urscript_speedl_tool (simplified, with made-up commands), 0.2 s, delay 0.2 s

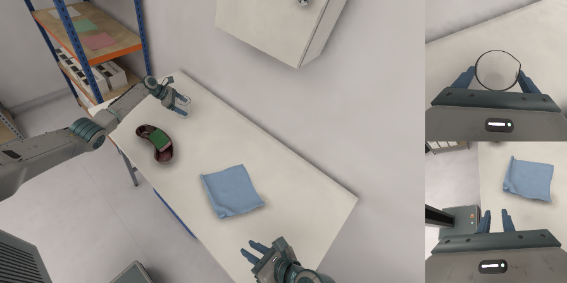R 161 666 151, -47 71 53, 75 0 66, 24. L -82 741 830, 79 62 6, 7 0 -100, 94. Camera 793, 6 77 63, 100 -8 0

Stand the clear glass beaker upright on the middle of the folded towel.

right: speedl(in_tool([0.000, 0.000, 0.000, 0.00, 0.00, 0.00]), a=5)
right: rq_move(199)
left: speedl(in_tool([0.001, 0.005, 0.001, 0.00, 0.00, 0.00]), a=5)
left: rq_move(56)
